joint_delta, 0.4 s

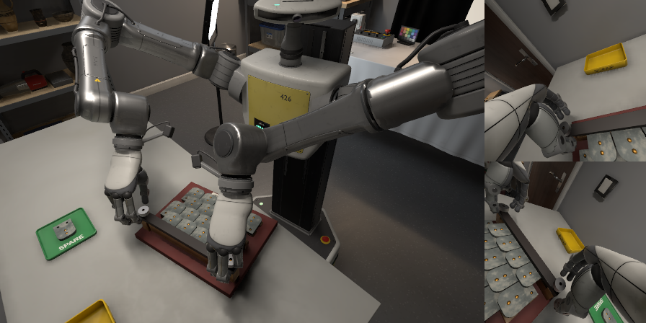R joints 116 59 -107 105 -89 41 -135, 596 -73 85, -1 0 -100, 88 47 -1, 43, tips 14 21 134, 26 81 135, 6 80 135, -11 43 71. L joints 126 61 -120 136 72 -72 126, 568 179 87, -1 1 -100, -88 -47 0, 43, tips 14 -21 134, 25 -80 135, 7 -81 135, -11 -43 72. Torso joints 556. Base. Camera 772 408 589, -58 -50 -64, -63 78 -4

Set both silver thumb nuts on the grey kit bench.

R548461471521442542688498t500501500i500499500m500499500r500500500 L491553489530432547417499t500499500i500500500m500501500r500499500 B500500500
